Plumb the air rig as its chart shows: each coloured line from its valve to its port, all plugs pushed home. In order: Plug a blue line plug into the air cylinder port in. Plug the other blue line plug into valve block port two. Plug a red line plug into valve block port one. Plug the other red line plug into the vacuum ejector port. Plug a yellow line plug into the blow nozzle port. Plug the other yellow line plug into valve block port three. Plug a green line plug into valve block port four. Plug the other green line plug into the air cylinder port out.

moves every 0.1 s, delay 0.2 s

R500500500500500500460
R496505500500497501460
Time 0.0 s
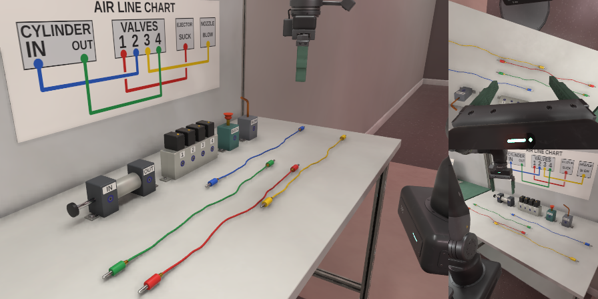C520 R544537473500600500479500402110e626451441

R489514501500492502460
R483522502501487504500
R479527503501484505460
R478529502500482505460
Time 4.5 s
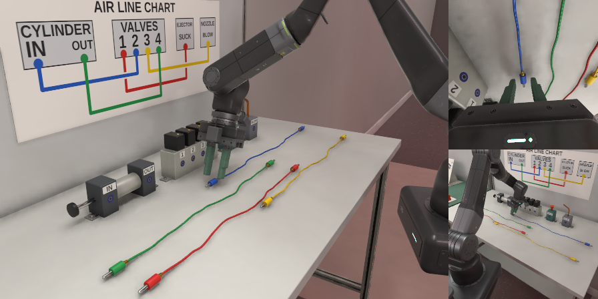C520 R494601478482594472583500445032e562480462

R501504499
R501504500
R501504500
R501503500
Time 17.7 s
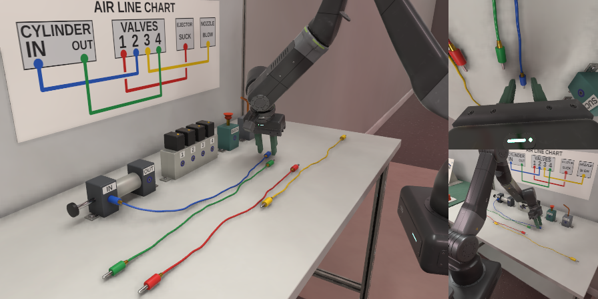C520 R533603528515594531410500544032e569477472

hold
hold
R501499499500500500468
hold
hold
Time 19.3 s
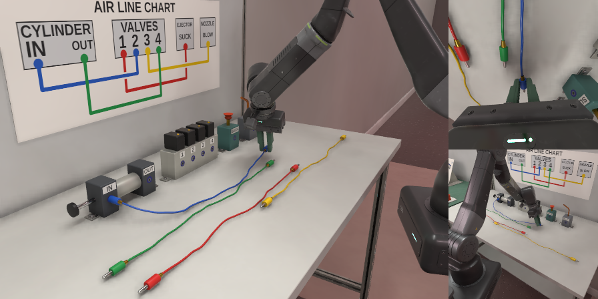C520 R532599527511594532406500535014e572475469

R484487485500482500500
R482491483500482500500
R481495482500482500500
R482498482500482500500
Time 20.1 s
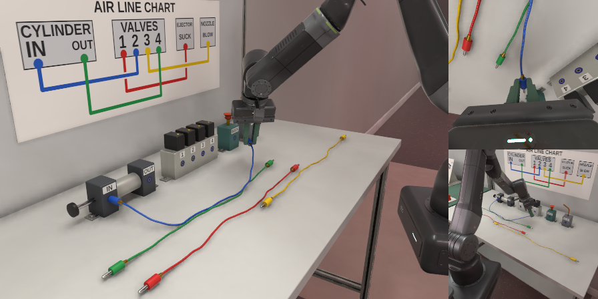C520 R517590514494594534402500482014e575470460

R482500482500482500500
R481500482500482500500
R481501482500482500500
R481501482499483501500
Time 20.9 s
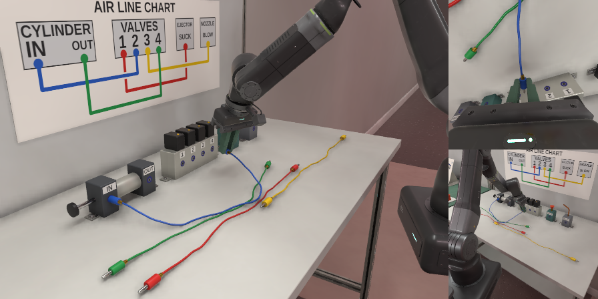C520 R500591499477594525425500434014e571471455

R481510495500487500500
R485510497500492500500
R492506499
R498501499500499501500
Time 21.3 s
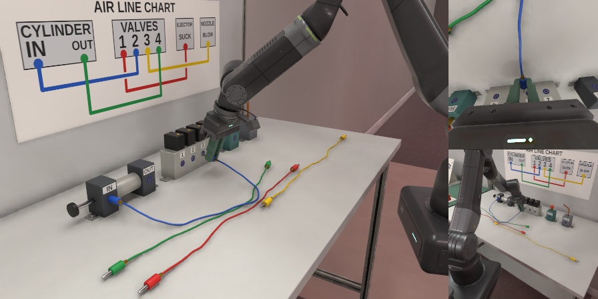C520 R491595495472594520443500418014e566475455

hold
R501499500
hold
R498499502
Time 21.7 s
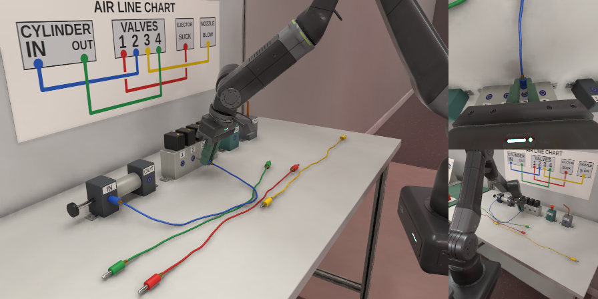C520 R488597495471594519445500416014e564477455

R495499503
R494499504
R494499505
R494499505
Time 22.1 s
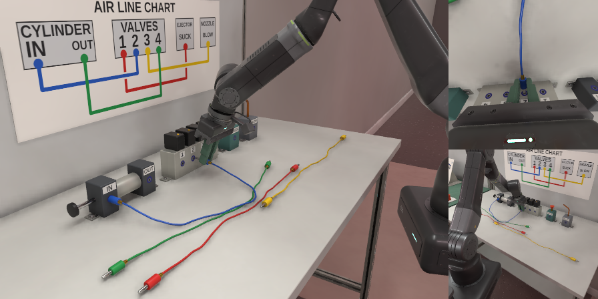C520 R487597496471594519445500416014e563477455

R493499505
R491497506
R491496506
R490497506
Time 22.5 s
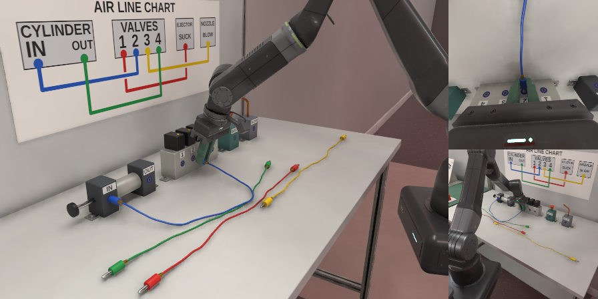C520 R485598497472594518445500416014e561479456

R489497507
R487497508
R486497509
hold
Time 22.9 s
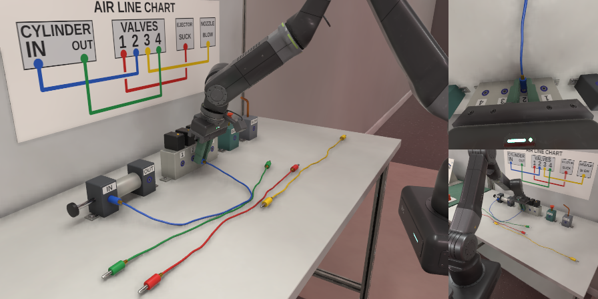C520 R484598498474595517445500416014e560481457

hold
R495498503
R499498501
R500498500
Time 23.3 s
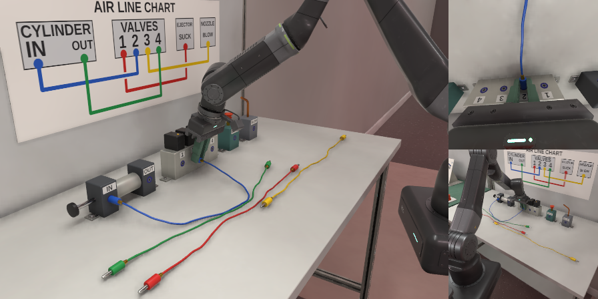C520 R482597499474595517445500416014e559481458

R502498499
hold
hold
R501498500501500501518
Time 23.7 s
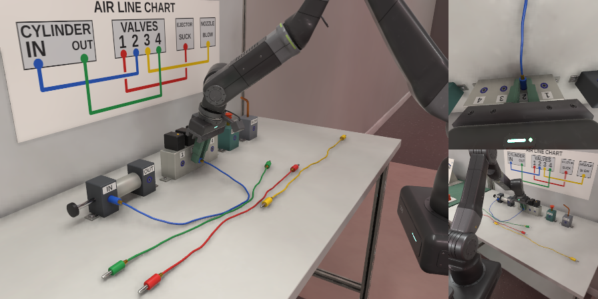C520 R482597499472594518445500416014e560480457

hold
R500498500
hold
hold
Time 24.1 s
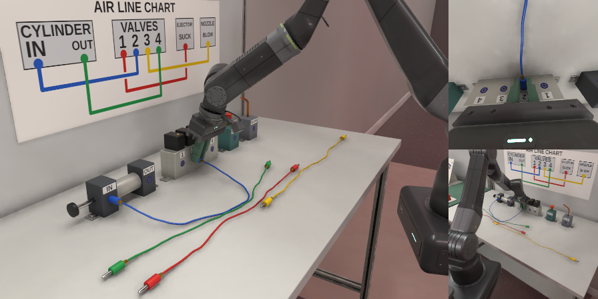C520 R482597499472594519445500416020e560480457

hold
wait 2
R506490495
R511480489500498500500
R513475478500492500500
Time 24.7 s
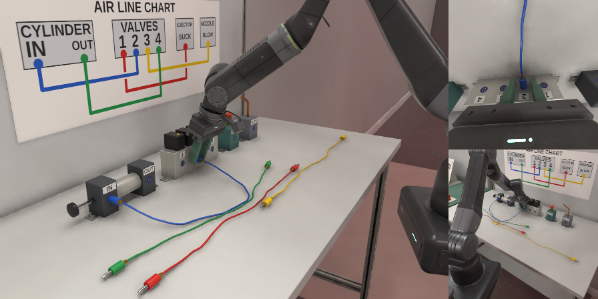C520 R482597499471594519445500416032e560480457

R511477468500486500500
R505485459500482500500
R499493455500481500500
R495499452500481499500
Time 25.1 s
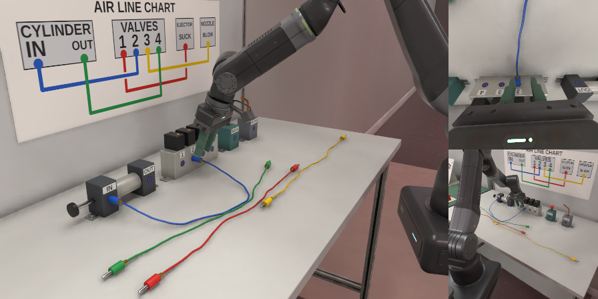C520 R486588490469594516455500411032e568473452

R494502451499481499500
R494502451499481500500
R494502452500481500500
R494502452500481500500
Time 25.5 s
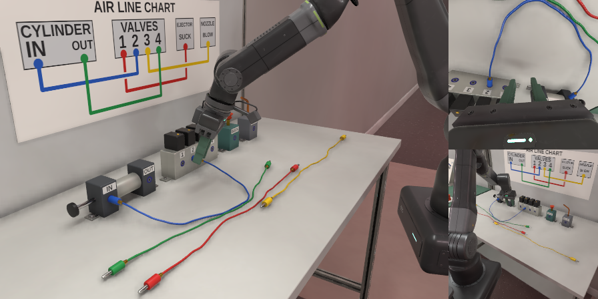C520 R484587470467594507482500402032e570471445

R494502452499481500500
R494501452499481500500
R494501452500481500500
R494502452500481500500
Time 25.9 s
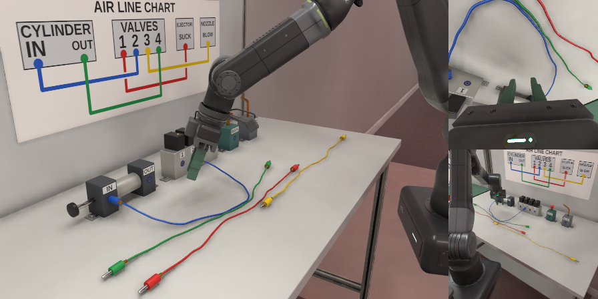C520 R481588449466594497510500401032e569471437

R494502452499481500500
R494502453499482500500
R494501453499482500500
R494501452500481500500
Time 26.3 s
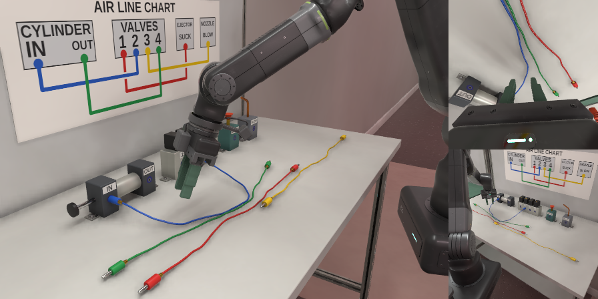C520 R478589428469594488538500407032e567473430

R494502452500481501500
R494502453499481500500
R495503453499481500500
R495506454499482500500
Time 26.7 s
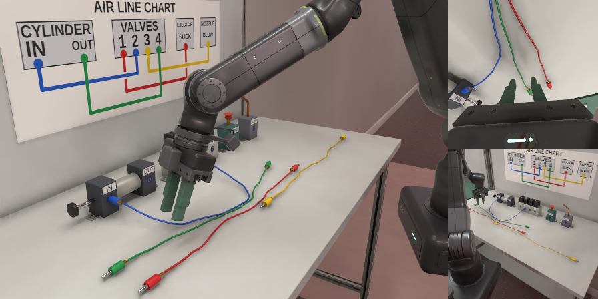C520 R475591408473594480562501421032e564477422

R496508457500483500500
R497509466500487500500
R498509475499492500500
R499505487499496501500
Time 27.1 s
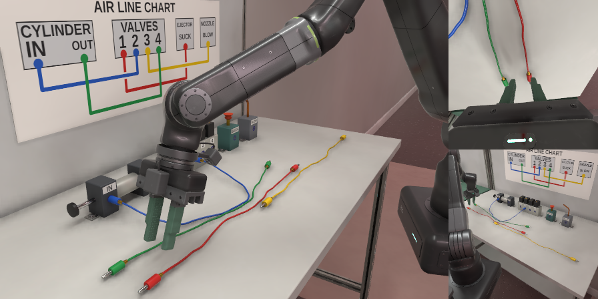C520 R472593388480594473581500441032e559483414

hold
hold
hold
hold
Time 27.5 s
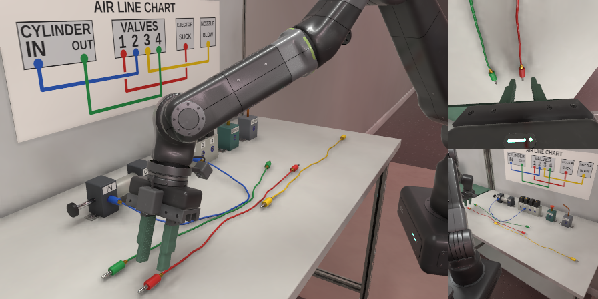C520 R472596381482594471585500448032e557487410

hold
R502499502
hold
hold
hold
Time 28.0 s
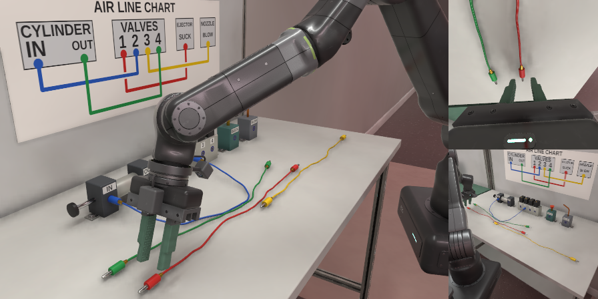C520 R472596381482594471585500447032e557486411

R500506501
R500513502500501500500
R500516502
R500515502500501500500
R501512501
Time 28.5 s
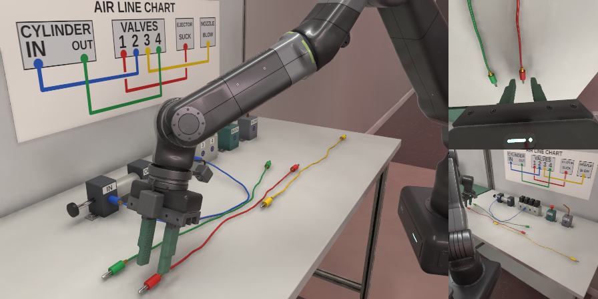C520 R472599381482594471585500447032e556488410

R501508501
R501503500
hold
hold
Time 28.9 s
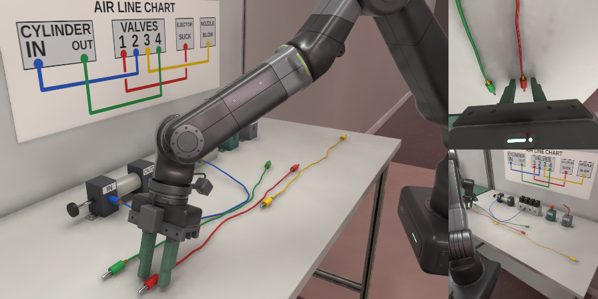C520 R471605382482594471584500446032e554491410

R501499501500500500468
hold
hold
hold
hold
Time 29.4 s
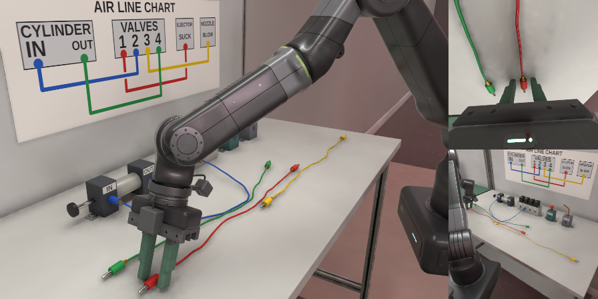C520 R471605382482594471584500446021e554491409

hold
hold
hold
hold
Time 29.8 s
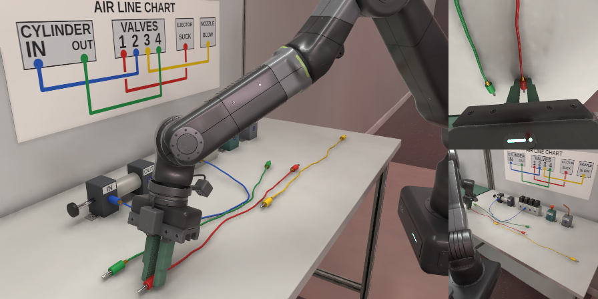C520 R471605382482594471584500446013e554491409

hold
hold
R502489504500502500500
R502478507500506500500
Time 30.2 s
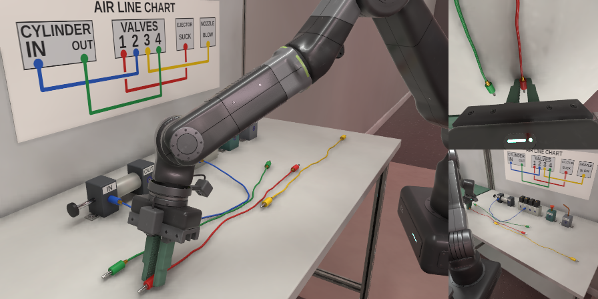C520 R471605382482594471584500446013e554491409

R503468514500511500500
R504466521500515500500
R505472530500517500500
R506482538500518500500
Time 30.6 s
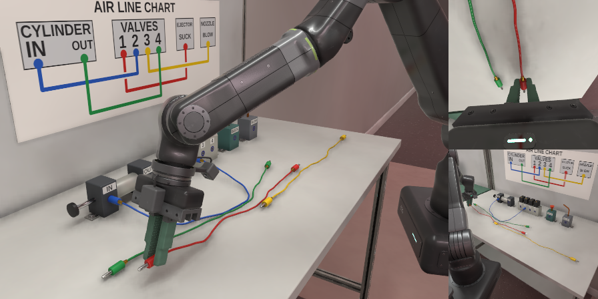C520 R472595386478594474577500437013e558486412

R507492543500519500500
R508498545500519500500
R507500545500518500500
R507500545500518500500
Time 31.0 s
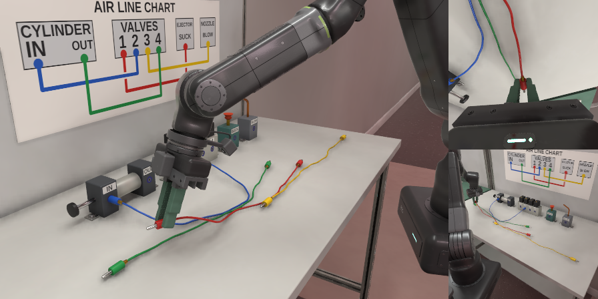C520 R474589402472594480557500418013e564478418

R507500545501518500500
R507501545501519500500
R507501544500519500500
R508500545500518500500
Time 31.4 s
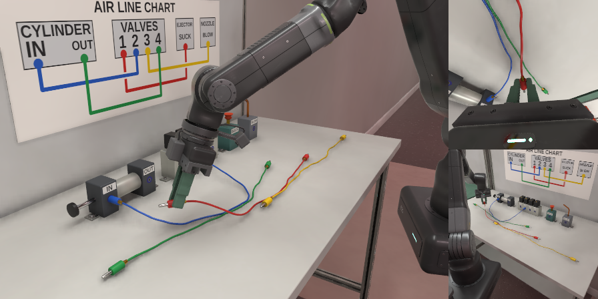C520 R477590421468594489533500406013e566474425

R507500545501518500500
R507501545501519500500
R507501545500519500500
R508500545500518500500
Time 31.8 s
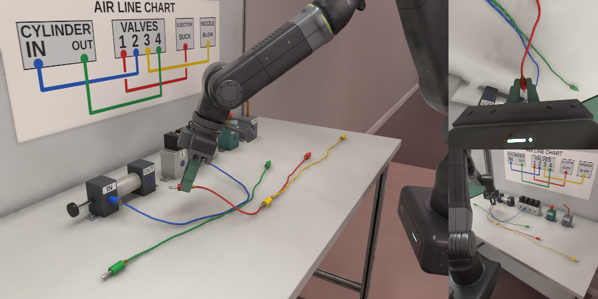C520 R480590440466594498506500400013e568473432

R508500544500518500500
R507500544501518500500
R506501545501519500500
R505503544500519500500
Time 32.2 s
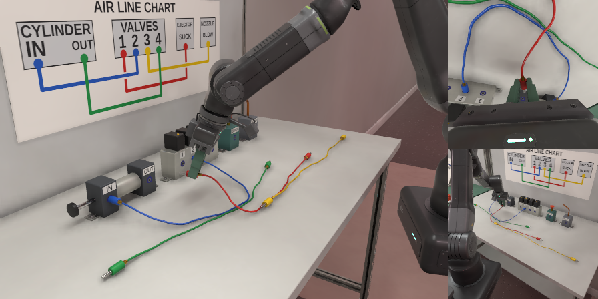C520 R483591460467594507478499402013e568472439

R502508542500518500500
R499512538501516500500
R496512529501511500500
R495510520500506500500
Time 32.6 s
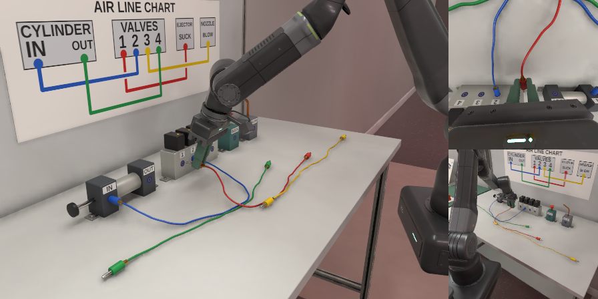C520 R484593478470594515453500412013e565474446

R497506510500503500500
hold
hold
hold
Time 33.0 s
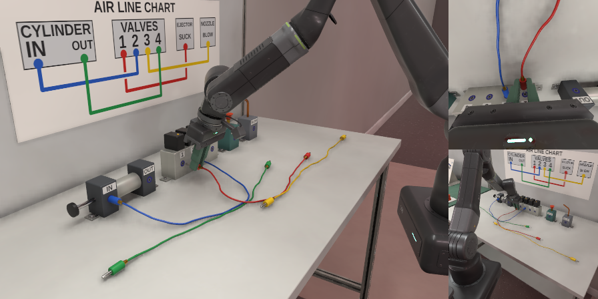C520 R482597486472594518445500416013e561479450

hold
hold
R501499499
hold
R501499499
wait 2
R498499501
R496499503
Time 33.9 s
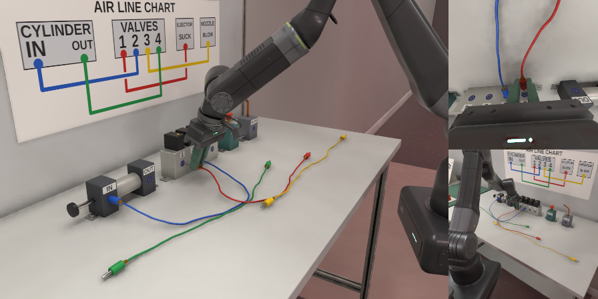C520 R482597485472594518445500416013e561478450

R495500504
R495500504
R494499504
R494499504
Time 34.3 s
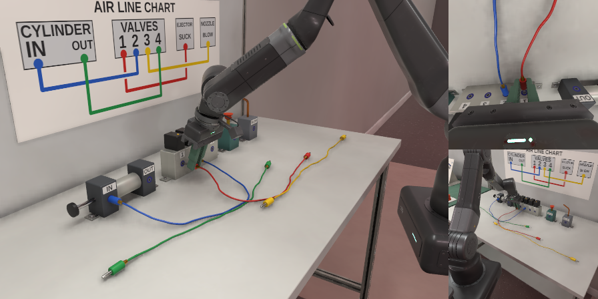C520 R480597486472594518445500416013e560479450

R494499504
R493499505
R492499505
R493499505
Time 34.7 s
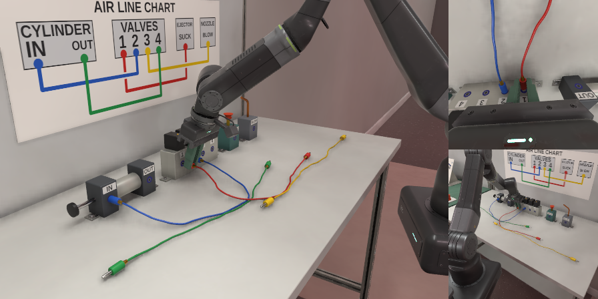C520 R478597488473594518445500416013e558481451

R492499506
R491499506
R493499504501500502500
hold
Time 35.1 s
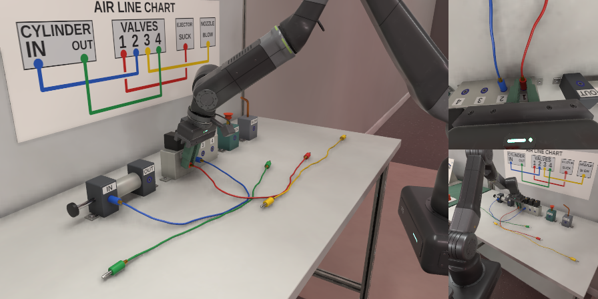C520 R476597489473595518445500416013e557482452

R497498502
R500498500
R501498499
R503498499
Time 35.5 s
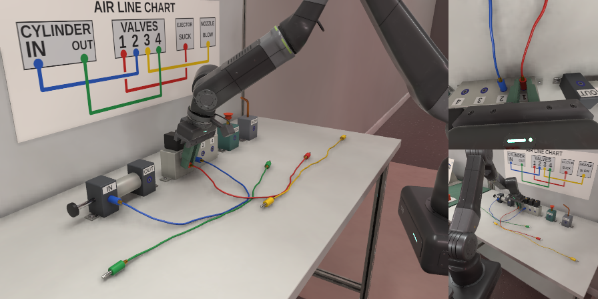C520 R476597489473595518445500416013e557483452

R503498499
hold
hold
R502498499500500500519
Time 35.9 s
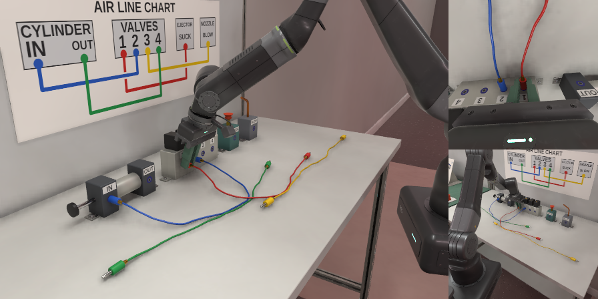C520 R476597489472594519445500416013e557482452

R501498500
hold
hold
hold
hold
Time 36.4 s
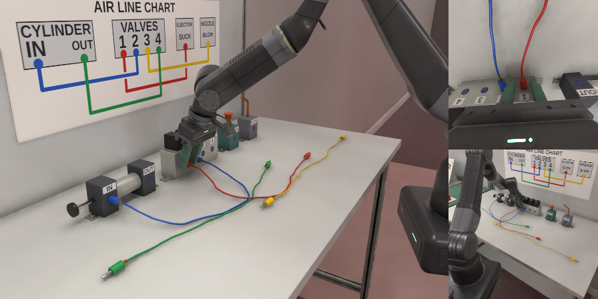C520 R476597489472594518445500416032e558482452

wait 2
R507490497
R515480494500502500500
R524475496500509500500
R531478501500516500500
R536486507500519500500
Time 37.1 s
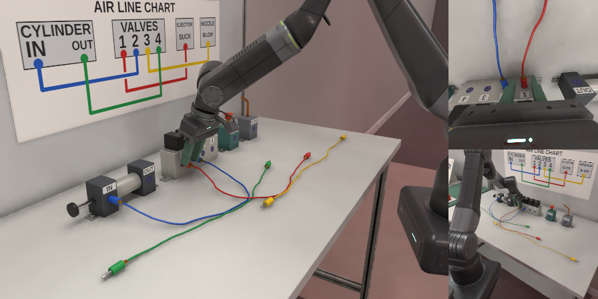C520 R479593488472594519444500417032e561478451

R538493512500519500500
R538499516500519500500
R537502518500519500500
R537502519500519500500
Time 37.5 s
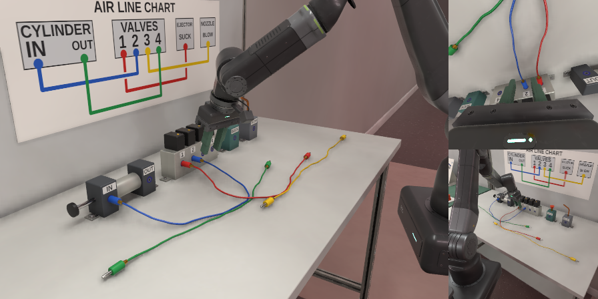C520 R493587490477594525425500434032e570471450

R538502519500519500500
R538502519500519500500
R537502518500519499500
R537502518500520499500
